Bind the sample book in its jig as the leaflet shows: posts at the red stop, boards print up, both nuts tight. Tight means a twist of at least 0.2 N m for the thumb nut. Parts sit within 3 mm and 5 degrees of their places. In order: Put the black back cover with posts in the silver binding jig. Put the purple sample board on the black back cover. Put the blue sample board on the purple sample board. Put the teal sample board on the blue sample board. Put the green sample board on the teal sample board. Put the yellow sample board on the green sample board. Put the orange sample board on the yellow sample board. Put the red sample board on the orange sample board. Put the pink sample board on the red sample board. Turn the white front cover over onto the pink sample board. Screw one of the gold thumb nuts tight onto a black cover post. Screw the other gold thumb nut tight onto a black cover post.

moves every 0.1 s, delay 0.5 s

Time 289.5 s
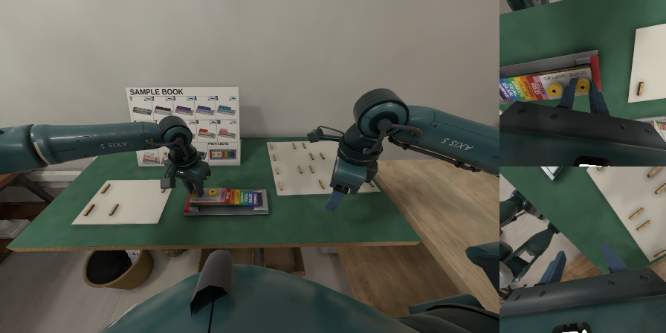C542 R549582315500600500547500588066e617542288 L456602335500600499412500548025e395533294

L501501499499550500500e500498500
L501501499500550500500
L500501499500550500500
L500501499499550500500
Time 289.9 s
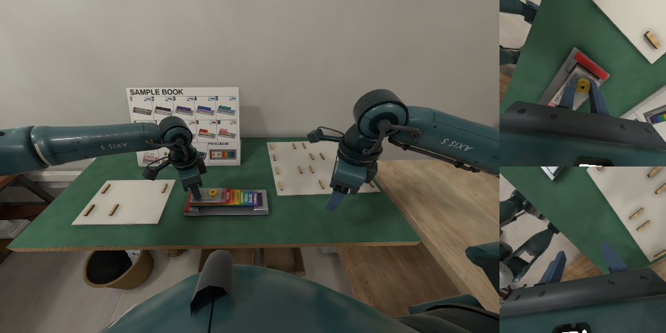C542 R549582315500600500547500588066e617542288 L456603334500600500469500595025e395533294

L500501499499550500500
L500501499499550500500
L500501499499550500500
L500501499499550500500e500498500
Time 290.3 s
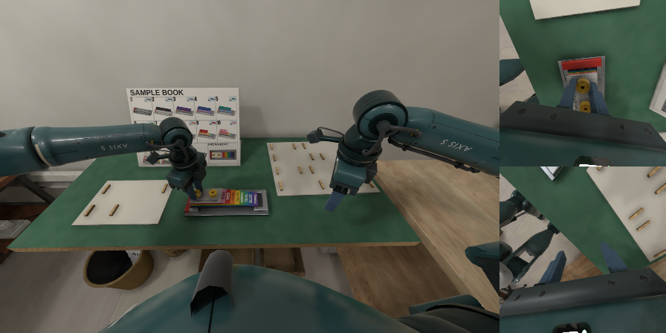C542 R549583315500600500547500588066e617542288 L456603334499600500534500594025e395534294

L500501499500549500500
L500501499500550500500
L500501500499549500500
L500501500499540500500
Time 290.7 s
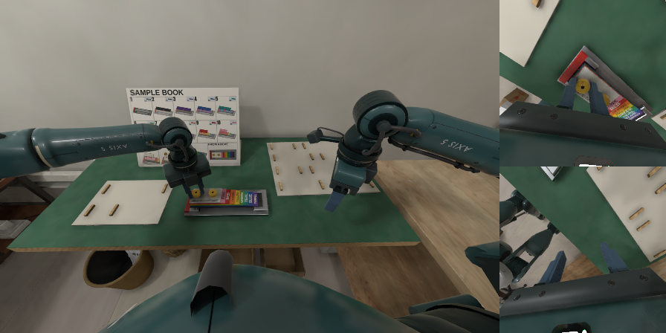C542 R549583315500600500547500588066e617543288 L456603334499600500593501535025e394534294

L500501500500530500500
L500501500500517500500
hold
hold
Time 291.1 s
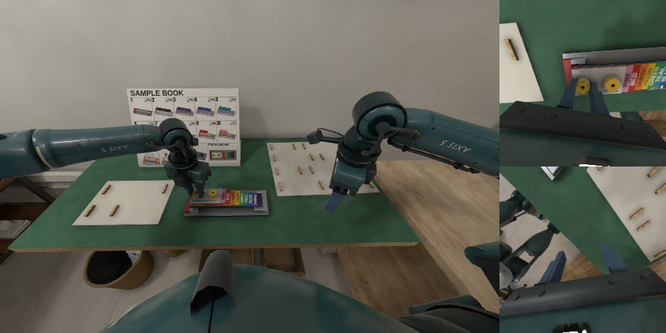C542 R549583315499600500547500588066e617543288 L456604335499600501595501470025e394535294

hold
hold
hold
hold
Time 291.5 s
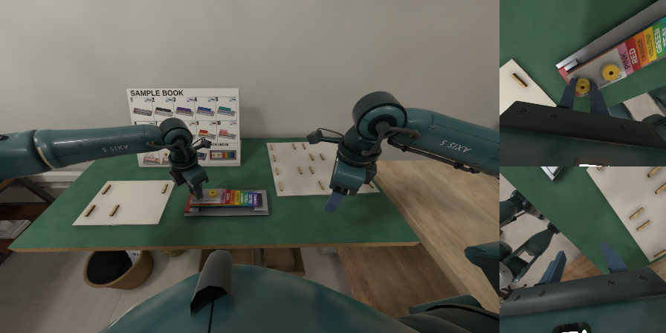C542 R549583315500600500547500588066e617543288 L456604335499600500572501430025e395535294

L500501500500499500515
L500501500500499500510
L500500500
L500499500500500500500
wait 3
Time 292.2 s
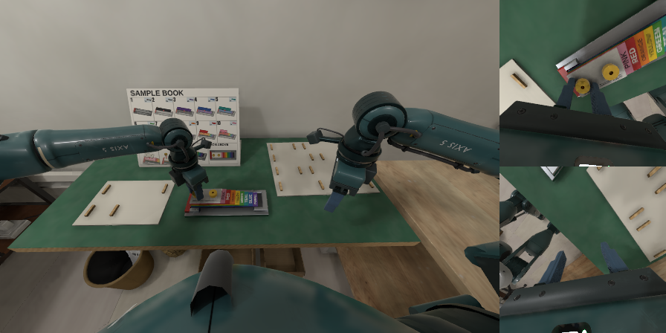C542 R549583315500600500547500588066e617543288 L456604335499600500572501430030e395535294

hold
L500501500500494500500
L500501500500483500500
L500501501500470500500e500498500
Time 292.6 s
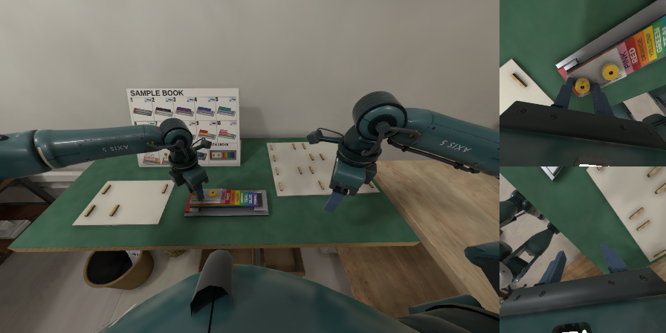C542 R549583315500600500547500588066e617543288 L456604335499600500572501431035e395535294

L500500501500459500500
L500500500500452500500
L500500499500451500500
L500500500500451500500
Re500499500 L500500500500450500500e501497500
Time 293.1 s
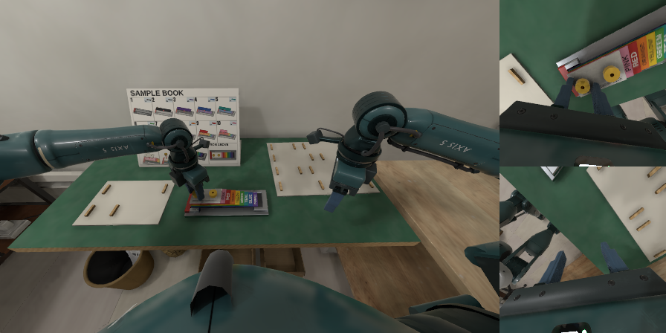C542 R549583315500600500547500588066e617543288 L456604335499600500580501440035e395535294

L500500500500450500500
L501499500500450500500
L501499500500450500500
L500500500500450500500
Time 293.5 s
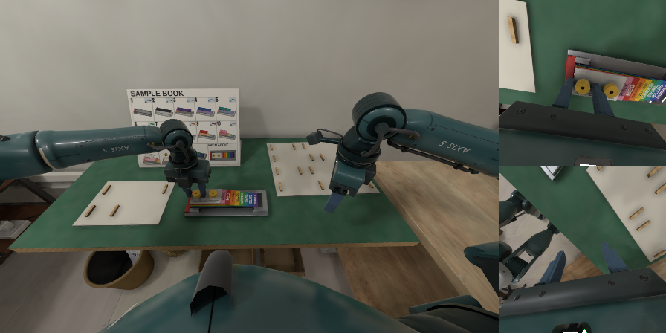C542 R549584315500600500547500588066e617543288 L456604335499600500600501503035e395536294

L500500500500450500500
L500500500500450500500e500497500
Re500503500 L500500500500450500500
L500500500500451500500
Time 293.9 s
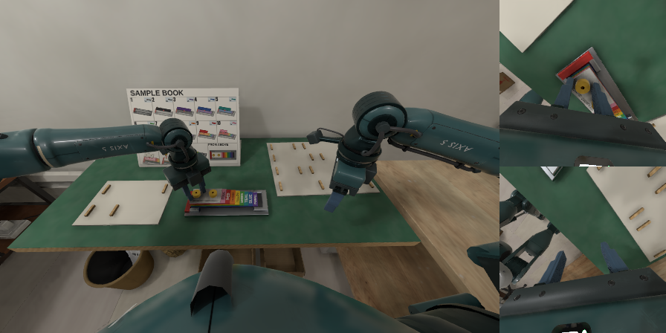C542 R549583315500600500547500588066e617542288 L456604334499600499570501571035e395535294

L499500500500450500500
L499500500500451501500
L500500500500451501500e502497501
L501500500500450500500
